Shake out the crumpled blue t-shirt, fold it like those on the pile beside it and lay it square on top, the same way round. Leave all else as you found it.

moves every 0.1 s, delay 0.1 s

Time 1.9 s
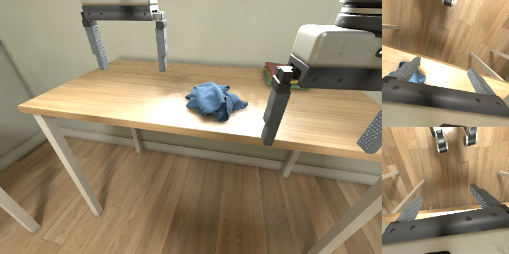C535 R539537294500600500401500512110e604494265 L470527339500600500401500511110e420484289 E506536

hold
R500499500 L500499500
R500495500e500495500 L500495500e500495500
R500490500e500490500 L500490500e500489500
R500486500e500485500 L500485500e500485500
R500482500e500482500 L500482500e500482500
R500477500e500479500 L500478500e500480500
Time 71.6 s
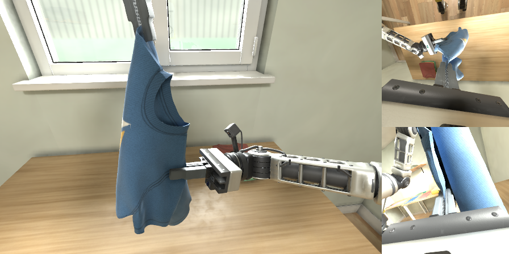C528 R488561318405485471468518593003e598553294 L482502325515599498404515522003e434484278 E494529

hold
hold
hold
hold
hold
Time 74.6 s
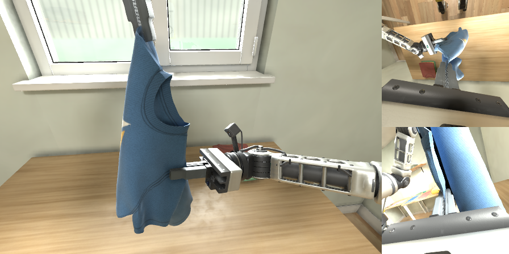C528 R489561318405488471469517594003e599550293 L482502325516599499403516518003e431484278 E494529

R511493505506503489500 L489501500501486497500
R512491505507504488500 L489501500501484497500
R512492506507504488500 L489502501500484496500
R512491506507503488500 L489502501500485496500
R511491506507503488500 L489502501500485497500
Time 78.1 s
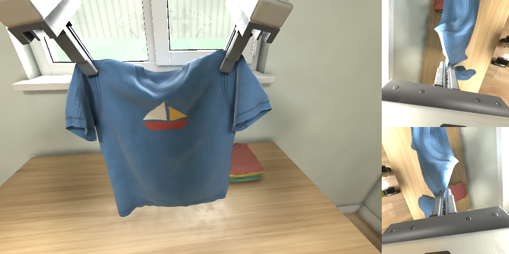C528 R515515339475589539491458590003e585479274 L455515333516589543509542410003e400483256 E494529

hold
hold
hold
hold
hold
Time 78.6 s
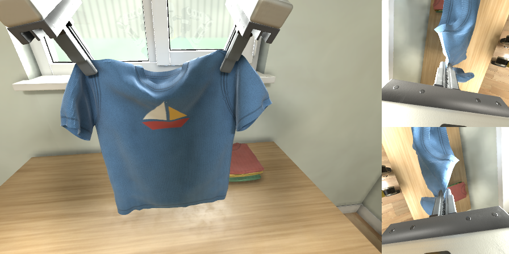C528 R515515339475589539491458590003e585479274 L455515333516589543509542410003e400483256 E494529

hold
hold
hold
hold
hold
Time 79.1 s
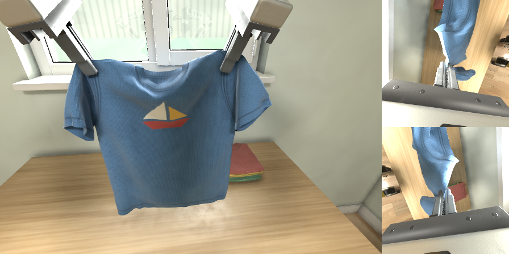C528 R515515339475589539491458590003e585479274 L455515333516589543508542410003e400483256 E494529

hold
hold
hold
hold
hold
hold
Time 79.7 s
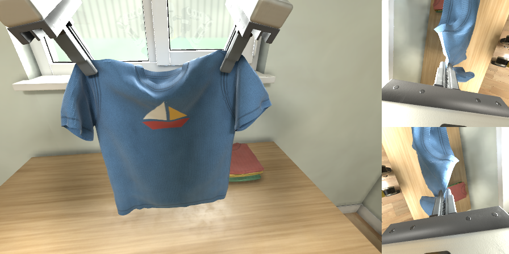C528 R515515339475589539491458590003e585479274 L455515333516589543509542410003e400483256 E494529

hold
hold
hold
hold
hold
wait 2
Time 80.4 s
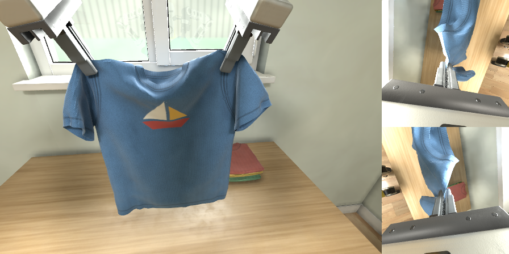C528 R515515339475589539491458590003e585479274 L455515333516589543509542410003e400483256 E494529

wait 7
R502500501 L498500500
R504500501 L496500500
R505500501 L495500500
R505500500 L495500500
hold
R501500500 L499500500
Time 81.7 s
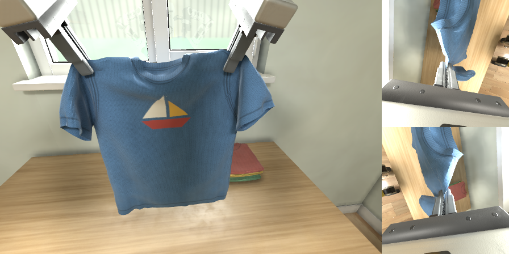C528 R517515339475589539491458590003e586480273 L453515333516589543509542410003e399483255 E494529

hold
hold
hold
hold
hold
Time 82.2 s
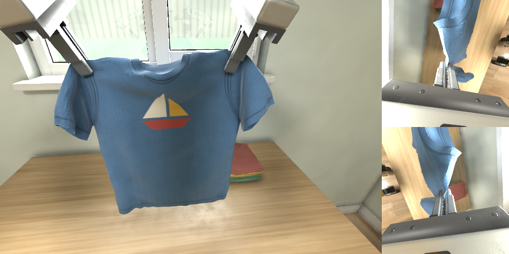C528 R517515339475589539491458590003e586480273 L453515333516589543509542410003e399483255 E494529

hold
hold
hold
hold
hold
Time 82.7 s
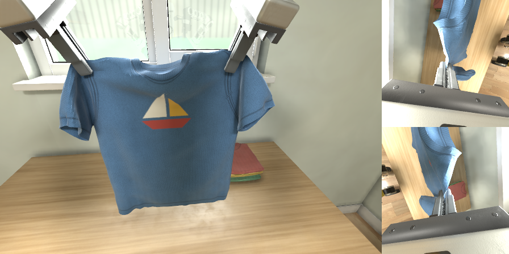C528 R517515339475589539491458590003e586480273 L453515333516589543509542410003e399483255 E494529

hold
hold
hold
hold
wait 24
R500477507508500500500 L499477507509500501500
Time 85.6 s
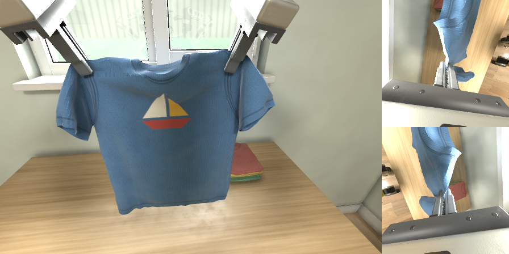C528 R517515339475589539491458590003e586480273 L453515333516589543509542410003e399483255 E494529

R499458512515500501500e500498498 L498458512516500501500
R499468507511500501500e502501501 L499468507511500501500
R501497501501500500500 L501497500501500500500
R501544489484500498500 L502543489484500498500
R502575478472500497500 L502575478471500497500e493516517
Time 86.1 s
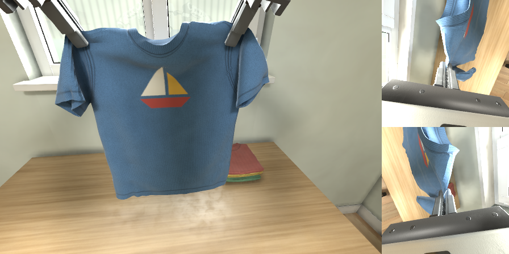C528 R517507341475584547491449586003e587482275 L452507335516584552508551415003e399483255 E494529

R502555484479500498500 L501556484478500498500
R501512496495500500500 L500512496495500500500
R499458510515500502500e497488487 L499458510516500502500
R497424521529500503500e495481478 L498424521529500503500
R498443515522500502500 L498443515521500502500
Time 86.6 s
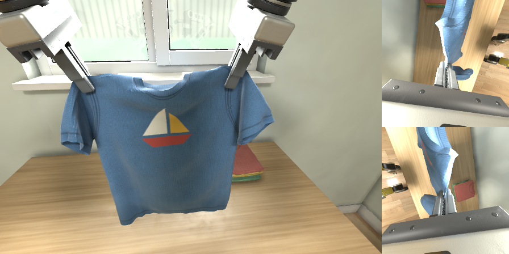C528 R517513340475588541491456589003e586481274 L453513333516588545508544411003e399482254 E494529

R500488504505500500500 L499487504505500500500
R501543491484500498500 L501542492485500498500
R502576479471500497500e504516520 L502576479472500497500e493514517
R502555483479500498500 L502556483479500498500
R501515494 L501515494
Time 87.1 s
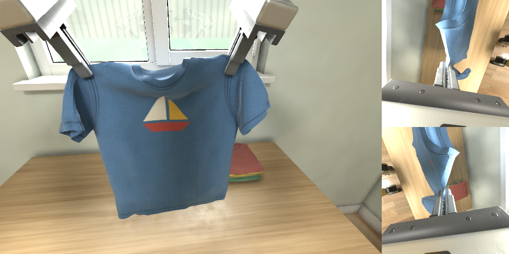C528 R517524336477593528490470595003e587485278 L453524330518593532509531405003e398486257 E494529

R500480504507500501500 L500481503507500501500
R499464511515500501500 L499464510514500502500
R499473508511500501500 L499473509511500501500
L499491504
hold
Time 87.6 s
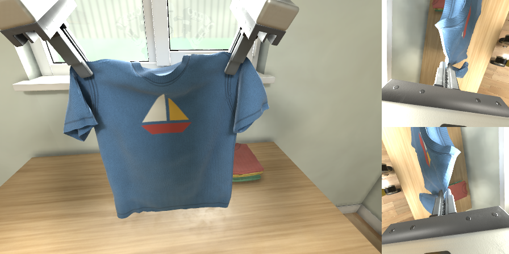C528 R517515339475589539490458590003e587483276 L453515333517589543509542410003e398484256 E494529

R500500501 L500500500
hold
hold
hold
hold
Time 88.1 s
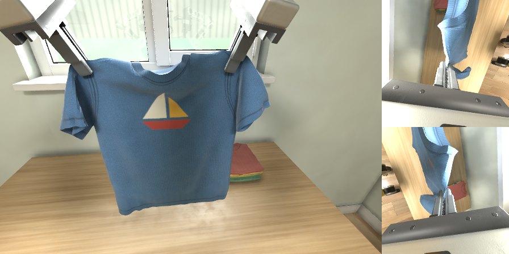C528 R517515339475589539491458590003e587483276 L453515333517589543509542410003e398484256 E494529

L500500499
hold
hold
hold
hold
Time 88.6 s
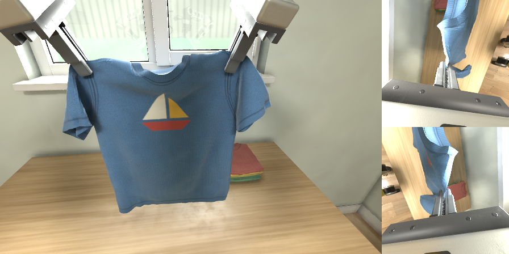C528 R517515339475589539491458590003e587483276 L453515332517589543509542410003e398484255 E494529

B503500500
B515500501
B531500501
B542500501
B544500501
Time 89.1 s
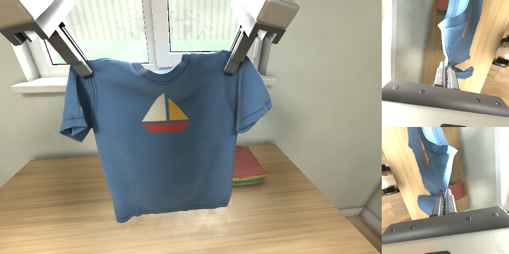C528 R517515339475589539491458590003e587483279 L453515332517588544509543410003e398484258 E494528

B536500501
B519500500
hold
hold
hold
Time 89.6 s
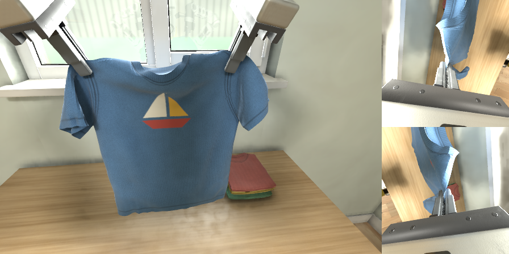C528 R517515339475589538491458590003e587483276 L453515332517589543509542410003e398484255 E494529

hold
L500501502
hold
hold
hold
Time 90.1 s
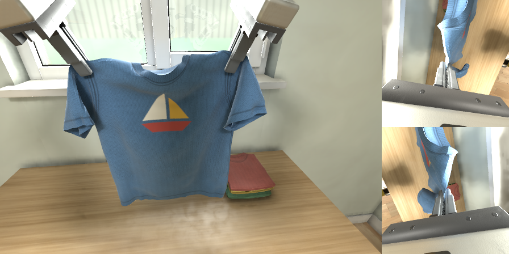C528 R517515339475589539491458590003e587483276 L453515332517589543509542410003e398484256 E494529

hold
hold
hold
hold
hold
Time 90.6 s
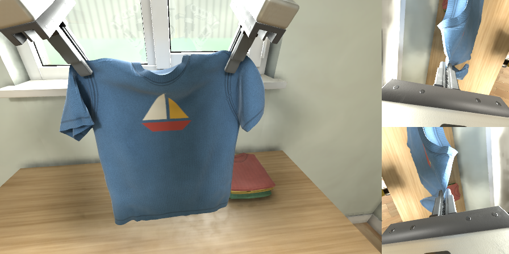C528 R517515339475589539491458590003e587483276 L453515332517589543509542410003e398484255 E494529

hold
hold
hold
hold
hold
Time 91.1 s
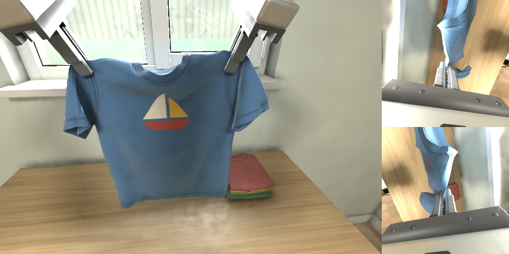C528 R517515339475589539491458590003e587483276 L453515332517589543509542410003e398484255 E494529

hold
hold
hold
hold
hold
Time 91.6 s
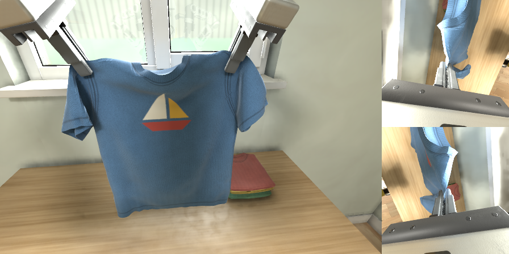C528 R517515339475589539491458590003e587483276 L453515332517589543509542410003e398484255 E494529

hold
hold
hold
hold
hold
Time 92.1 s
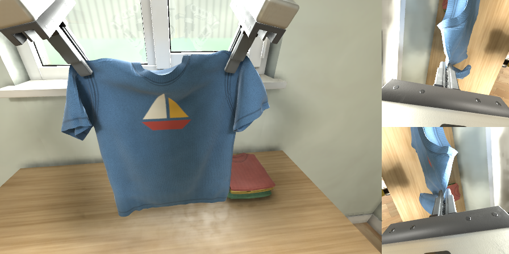C528 R517515339475589539491458590003e587483276 L453515332517589543509542410003e398484255 E494529

hold
hold
hold
hold
hold
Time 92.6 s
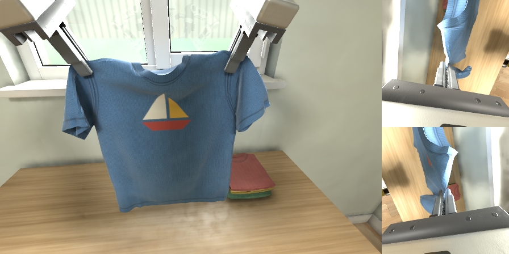C528 R517515339475589539491458590003e587483276 L453515332517589543509542410003e398484255 E494529

hold
hold
hold
hold
hold
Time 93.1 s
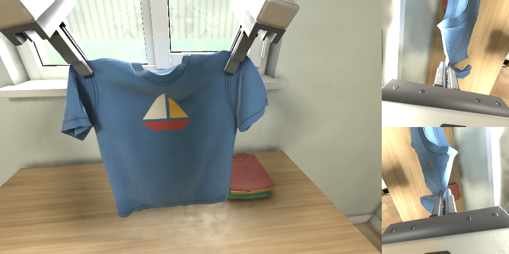C528 R517515339475589539491458590003e587483276 L453515332517589543509542410003e398484255 E494529

hold
hold
hold
hold
hold
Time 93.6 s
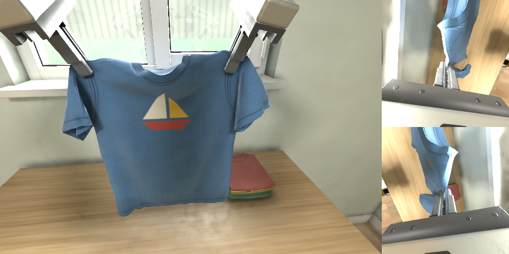C528 R517515339475589539491458590003e587483276 L453515332517589543509542410003e398484255 E494529

hold
hold
hold
hold
hold
hold
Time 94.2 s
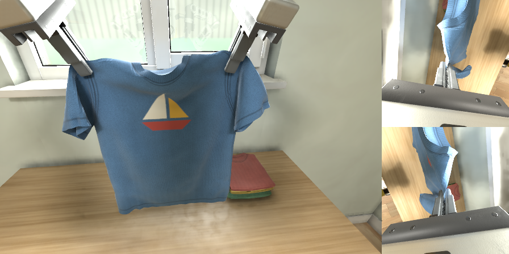C528 R517515339475589539491458590003e587483276 L453515332517589543509542410003e398484255 E494529

hold
E500502
E503517
E510544
E516573
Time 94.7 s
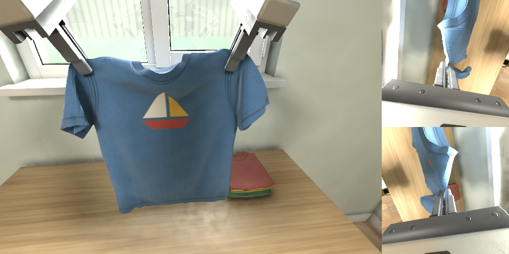C529 R517515339475589539491458590003e587482276 L453515333517589543509542410003e398484256 E495530

E520589
E518582
E512556
hold
hold
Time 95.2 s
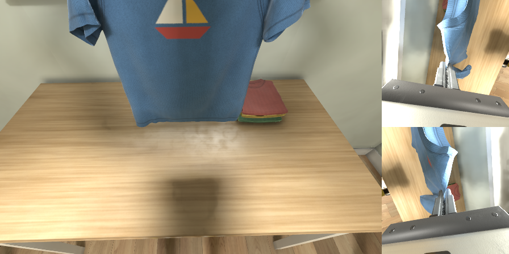C553 R527507342479589541499458591003e591474273 L462506341521589542501542409003e401476269 E500553

hold
hold
hold
hold
R500502508501500500500 L500502508501500500500
R500504516503500500500 L500504517503500500500
